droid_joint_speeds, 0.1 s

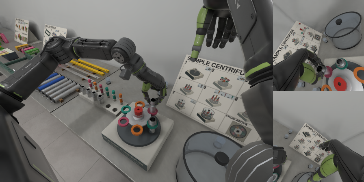R joints 131 34 -84 70 -89 99 -144, 520 -212 422, 0 0 -100, 100 0 0, 96, tips 15 -12 123, 21 106 124, 4 106 125, -13 107 122, -28 104 102. L joints 110 14 -90 87 94 -61 24, 487 -93 196, 0 -1 -100, -60 80 -1, 17, tips 15 -29 124, 24 -62 125, 6 -60 125, -10 -42 56, -22 -42 51. Torso joints 330. Base. Camera 164 -307 550, 57 54 -62, 67 -74 -3

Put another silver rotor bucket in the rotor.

[0.00, 0.00, 0.00, 0.00, 0.00, 0.00, 0.00, 0.00, 0.000, 0.000, 0.000, 0.000, 0.000, 0.000, 0.000, 0.000, 0.000, 0.000, 0.000, 0.000, 0.000, 0.000, 0.000, -0.10, 0.03, -0.07, 0.10, -0.14, 0.10, 0.08, 0.98, 0.000, 0.000, 0.000, 0.000, 0.000, 0.000, 0.000, 0.000, 0.000, 0.000, 0.000, 0.000, 0.000, 0.000, 0.000, 0.000, 0.000, 0.000, 0.00]
